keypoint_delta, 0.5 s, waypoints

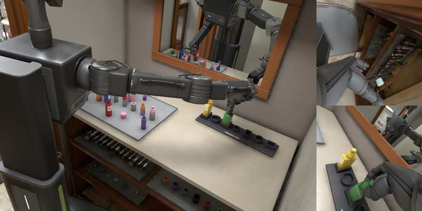R 396 684 1032, -3 100 5, 12 -4 99, 17, tips 13 23 104, 20 51 105, 5 54 105, -9 36 47, -18 36 43. L -426 907 940, 90 -22 37, -25 -97 3, 81, tips 13 10 103, 18 -89 104, 3 -90 105, -11 -90 102, -24 -88 86. Base. Camera 1621, 4 56 83, 100 -8 0

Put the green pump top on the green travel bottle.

R500511501501498515497500486t501515495i499493498m500493498r500500500l500500500 L500500500500500500500500500i500500500 B500500500
